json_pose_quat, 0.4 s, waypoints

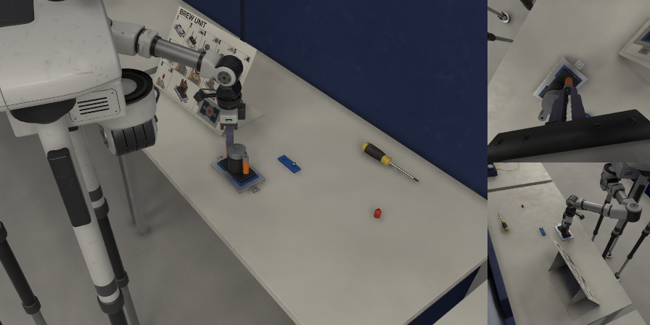R 525 184 111, 0 1 -100, 33 95 1, 9. Base. Camera 202 -870 988, 25 71 -66, 95 -33 0
{"arm": {"position": [0.525, 0.184, 0.111], "rotation": [0.000, -0.166, -0.986, -0.004], "gripper": 0.009}, "base": [0.000, 0.000, 0.000]}

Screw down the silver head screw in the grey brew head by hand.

{"arm": {"position": [0.525, 0.181, 0.109], "rotation": [0.000, -0.168, -0.986, 0.001], "gripper": 0.024}}
